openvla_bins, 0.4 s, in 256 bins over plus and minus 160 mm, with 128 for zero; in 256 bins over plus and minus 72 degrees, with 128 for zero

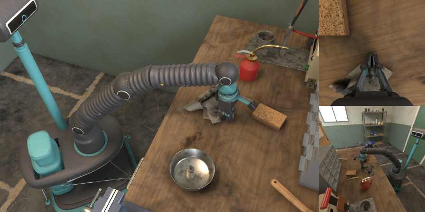R 270 42 1181, 22 63 74, -57 70 -43, 4. Camera 1804, -5 -62 -78

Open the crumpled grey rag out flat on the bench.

129 121 119 127 132 125 15
